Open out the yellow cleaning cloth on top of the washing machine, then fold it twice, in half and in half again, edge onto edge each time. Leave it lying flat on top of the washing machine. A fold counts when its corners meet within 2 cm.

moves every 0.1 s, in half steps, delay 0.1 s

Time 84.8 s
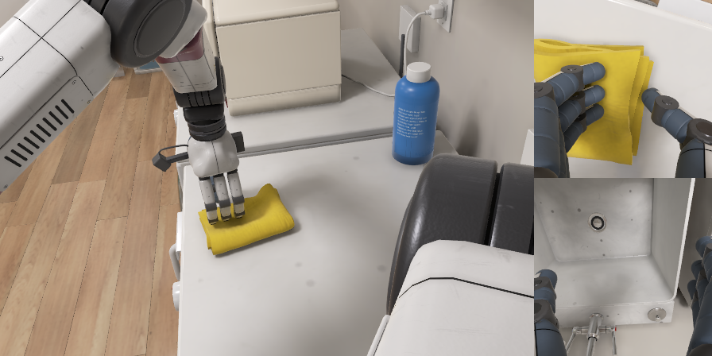C535 R519591275500600500488500599126t500425645i523574647m500574647r477574647e483514207 L469644428500600499472501596035t500528645i523475647m500475647r477474647e467535367

L500502494t500496500i500504500m500504500r500505500
L503500490t500495500i500505500m500505500
L505498488t500495500i500505500m500505500r500505500
L505500490502500500500t500495500i500505500m500505500r500505500
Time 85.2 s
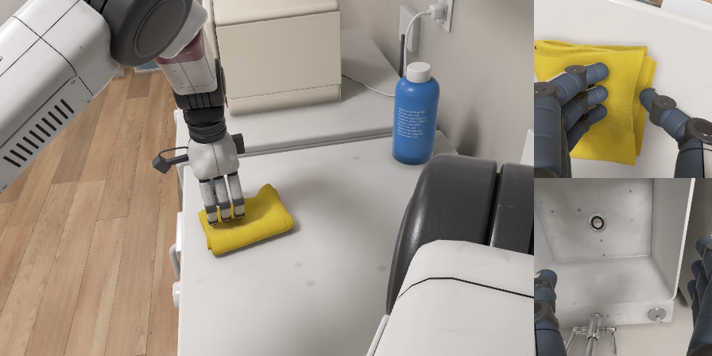C535 R519591275500600500488500599126t500425645i523574647m500574647r477574647e483514207 L469644426500600499472501596026t500523645i523480646m500480646r477479647e467534366

L503500492508500503500t500495500i500505500m500505500r500505500
L503498492514500505500t500495500i500505500m500505500r500505500
L503498490514500505500t500495500i500505500m500505500r500505500
L503500492512500503500t500495500i500505500m500505500r500505500
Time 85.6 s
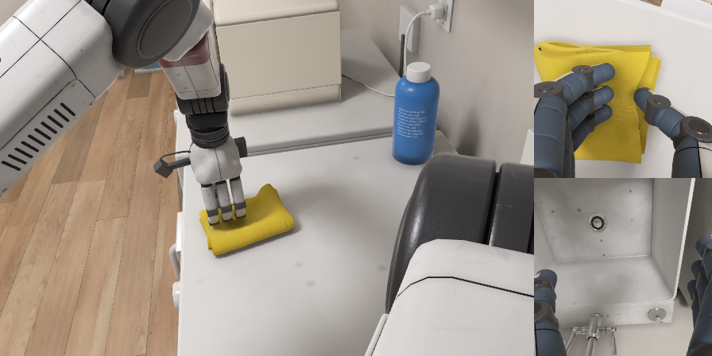C535 R519591275500600500488500599126t500425645i523574647m500574647r477574647e483514207 L470643425498600507472493596016t500518645i523485646m500485646r477484647e470533361

L500500496508500503500t500495500i500505500m500505500r500505500
Lt500495500r500504500
L500490498t500498500i500501500m500501500r500501500e494492502
L500480498t500494498i500503499m500503499r500504499e492484495
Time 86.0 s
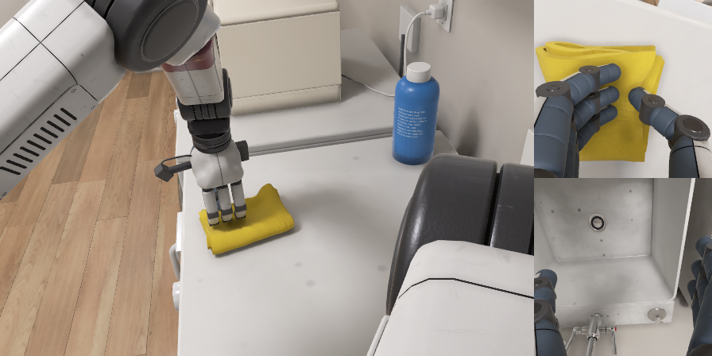C535 R519591275500600500488500599126t500425645i523574647m500574647r477574647e483514207 L470643424496599510472489595007t500514645i523489647m500489647r477489647e471532359

L500474498t500490496i500505498m500505498r500506498
L500476496i500505498m500505498
L502486498i500504499m500504499
Lt500504502i500497501m500498501r500497501
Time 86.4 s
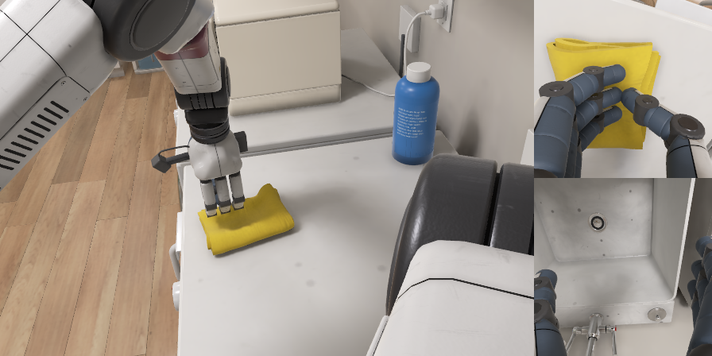C535 R519591275500600500488500599126t500425645i523574647m500574647r477574647e483514207 L470638423496599510472489595000t500507642i523494645m500492645r477494645e470529357

Lt500505503i500496502
hold
Lt500507502i500494501m500495501r500494501
L498502504494500498500t500514500i500487500m500487500r500486500
